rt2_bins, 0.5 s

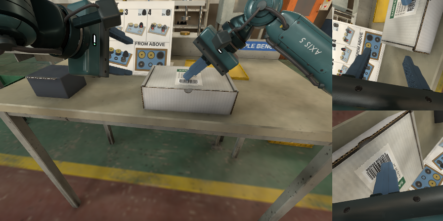R 532 -2 94, 16 64 -75, 17 73 66, 0. L 458 145 161, 83 -32 -46, -49 -1 -87, 60. Base. Head 7 36. Camera 116 11 263, 81 10 -58, 12 -99 0

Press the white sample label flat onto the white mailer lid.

0 128 128 124 128 128 128 255 128 128 128 128 128 128 116 128 128 128 128 128
